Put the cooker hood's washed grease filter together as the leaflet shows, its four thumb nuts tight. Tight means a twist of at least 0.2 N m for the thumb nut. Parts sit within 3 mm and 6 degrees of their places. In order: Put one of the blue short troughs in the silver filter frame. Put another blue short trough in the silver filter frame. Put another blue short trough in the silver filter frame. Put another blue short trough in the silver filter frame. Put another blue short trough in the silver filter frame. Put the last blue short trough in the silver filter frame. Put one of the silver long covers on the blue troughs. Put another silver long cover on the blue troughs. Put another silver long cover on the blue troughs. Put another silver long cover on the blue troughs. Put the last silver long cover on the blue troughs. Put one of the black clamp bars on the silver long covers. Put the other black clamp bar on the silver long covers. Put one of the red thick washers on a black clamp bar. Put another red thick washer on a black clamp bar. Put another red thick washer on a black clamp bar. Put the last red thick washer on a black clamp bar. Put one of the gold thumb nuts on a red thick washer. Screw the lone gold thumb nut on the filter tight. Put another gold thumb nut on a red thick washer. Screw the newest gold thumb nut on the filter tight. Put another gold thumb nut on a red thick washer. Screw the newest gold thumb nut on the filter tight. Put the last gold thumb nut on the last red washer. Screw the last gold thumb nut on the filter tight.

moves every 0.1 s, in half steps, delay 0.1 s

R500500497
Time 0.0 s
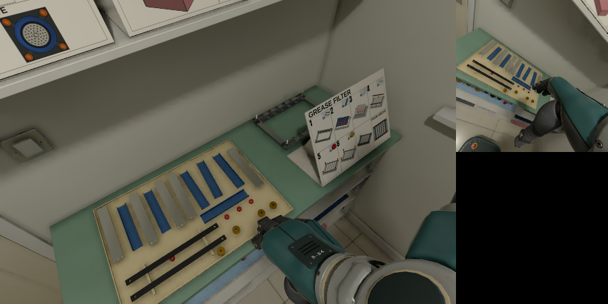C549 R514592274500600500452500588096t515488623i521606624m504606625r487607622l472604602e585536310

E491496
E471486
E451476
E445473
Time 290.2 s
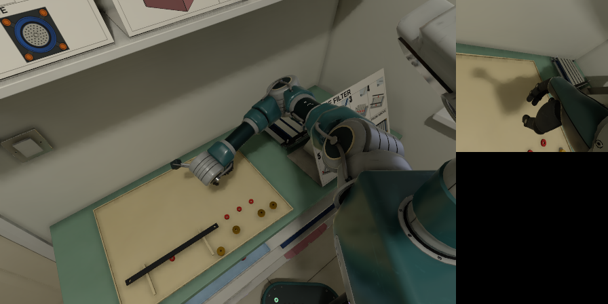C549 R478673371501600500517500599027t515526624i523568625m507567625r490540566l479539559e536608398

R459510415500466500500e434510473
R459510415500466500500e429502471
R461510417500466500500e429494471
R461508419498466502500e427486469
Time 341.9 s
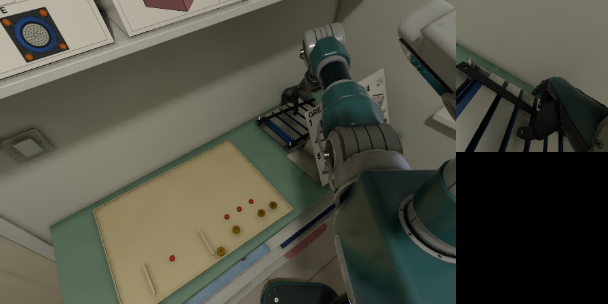C549 R558684478501600499453501588047t516504624i515589623m506543575r490540566l479539560e556575404

R500504496t500510485i501489487
R500504496t500509489i501490493
Rt501510496i501490499
Rt501507499i501495500
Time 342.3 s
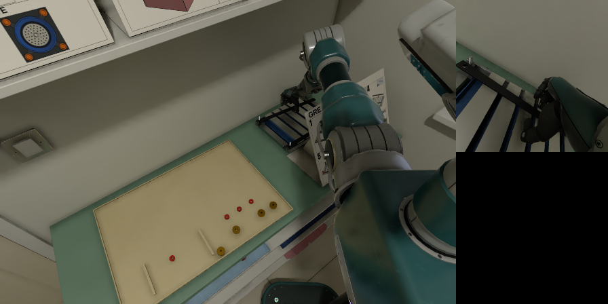C549 R558685478501600499453501588026t516518607i516573608m506543575r490540566l479539560e556576404

Ri501496500
Rt500501500
hold
Rt501503500
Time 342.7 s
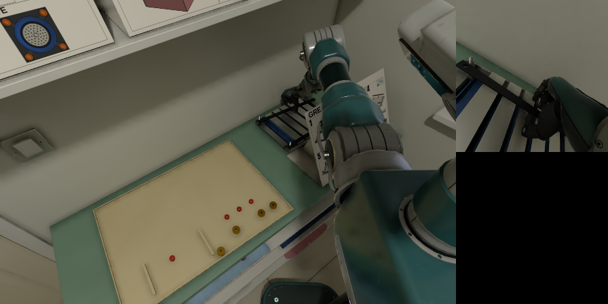C549 R558685478501600499453501588017t517523607i518568608m506543575r490540566l479539560e556576404

Rt500501499i500497499m500500499r500500499l500500499
Rt500502500i499500500m501500500r500500499
Rt500501499i500499499
Rt500501500i500501500m500500501r500500501
Rm499500500r500500501l501500500
hold
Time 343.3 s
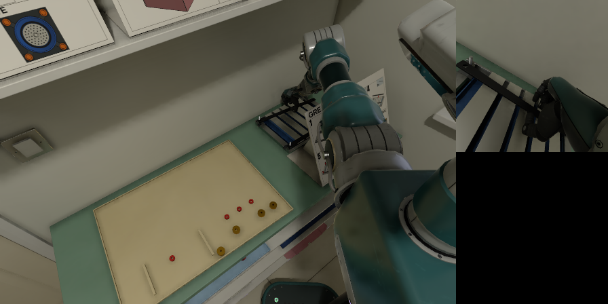C549 R558685478501600499453501588014t517526606i517567607m506543575r490540566l479539559e556576404

hold
R498502496
R498506498502502502500
R496510500
R498510500
R498510498
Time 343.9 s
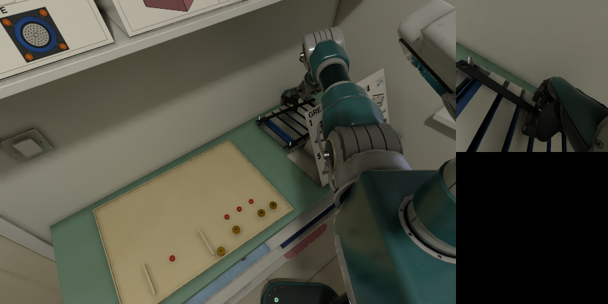C549 R557686478500600500454500589014t517526606i517567607m506543574r490540566l479539559e556577404

R500508496
R500506494
R500504494
hold
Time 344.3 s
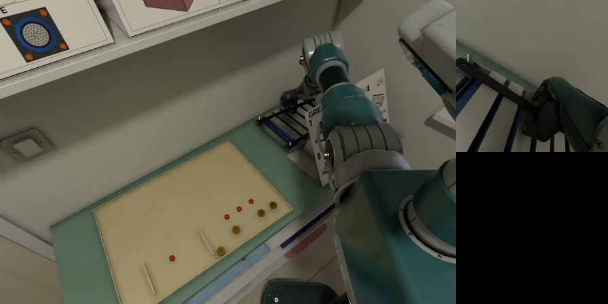C549 R557688478500600500454500589014t517526606i517567607m506543574r490540566l479539559e556579404

hold
hold
R500498496
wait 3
R498500496
R498504496
R498504496
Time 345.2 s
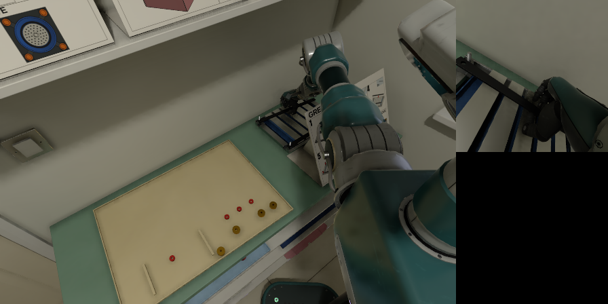C549 R557689478500600500454500589014t517526606i517567607m506543574r490540566l479539559e556580404

hold
R500500496
R500502496
R500502496
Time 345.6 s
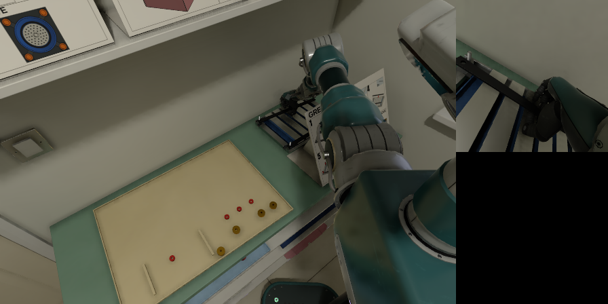C549 R557690478500600500454500589014t517526606i517567607m506543574r490540566l479539559e557581404

hold
R500502496
hold
Ri499501501
hold
Rt501503500i500498501
Rt500505500i500496501
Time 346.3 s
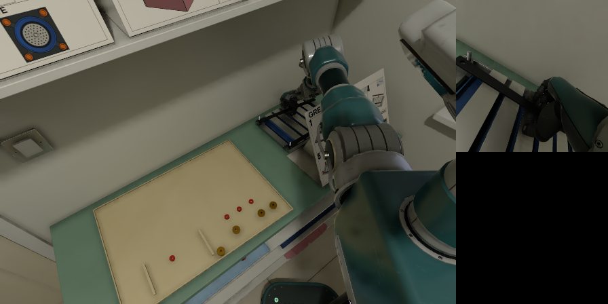C549 R557690479500600500454500589014t517526606i517567607m506543574r490540566l479539559e557581404

R500502494
Rt500503500i500495500
Ri500495500
Rt500502500
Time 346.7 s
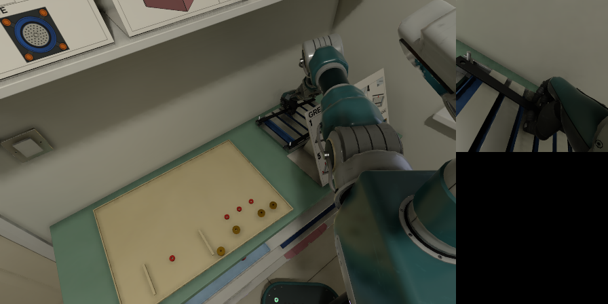C549 R557690479500600500454500589007t517531606i518563607m506543574r490540566l479539559e557581404

Rt500502500i500496500
Rt500498500i500496500
Rt500500499i500499500
Rt501503499i501498499m500501498r500500498l500501499
Rt501506498i501497498m501500497r500500497l500500497
R500498496m501500497l501500497
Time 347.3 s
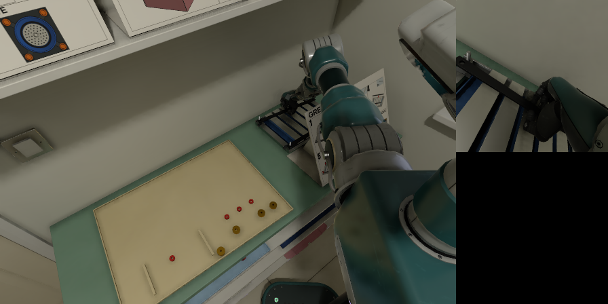C549 R557690479500600500454500589005t517532606i519559607m506544573r490540565l479539559e557581404

Rt500505498i500495498m500500497r500500497l501500497
R500498494m500500497r500500497
Rm500500497l500500498
Rm500500497r500500497l500500498
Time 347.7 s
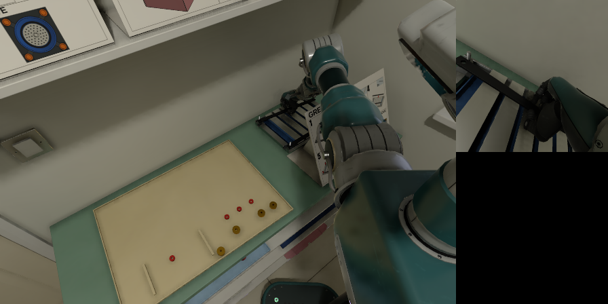C549 R557690479500600500454500589004t517533606i518560607m506543569r490540562l479539555e557581404

R500498494
R498496494m500500497r500501497l500501498
R498494494
R500492496
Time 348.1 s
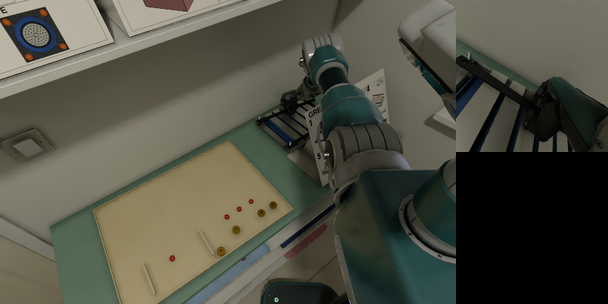C549 R557690478500600500454500589004t517533606i518560608m506544566r490540558l479540553e557581404

R502490496m500501498r500501498l500501499
R502490496
hold
Rm500501499r499501499l500501499
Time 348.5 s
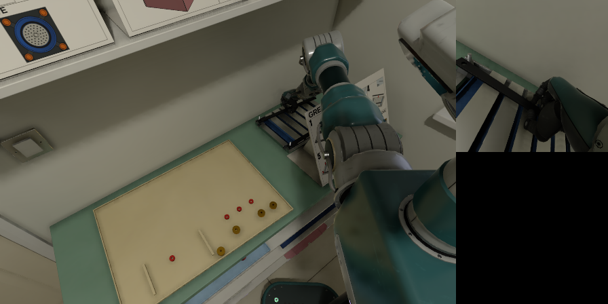C549 R557688478500600500454500589004t517533606i518560608m507544563r490541557l478541552e556579404

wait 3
R500496494
R500494494
R500490496
R500488496
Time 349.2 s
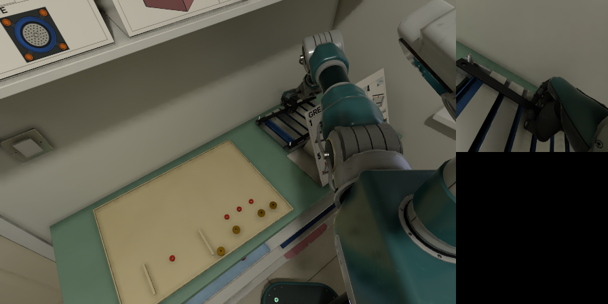C549 R557688478500600500454500589005t517533606i518560608m506545563r490542556l478542551e556579404

R500488496
R498488496
R498488496
R500488496
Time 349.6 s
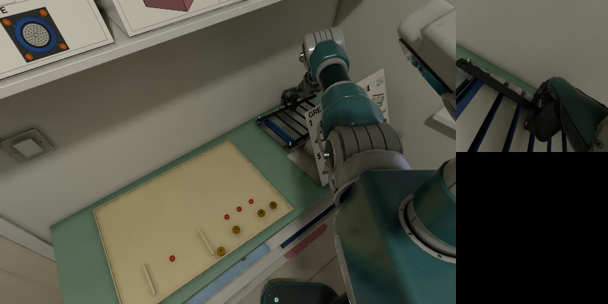C549 R557686478500600500454500589005t517533606i518560608m506545563r490542556l478542551e556577404

R500490496
R500492496
hold
hold
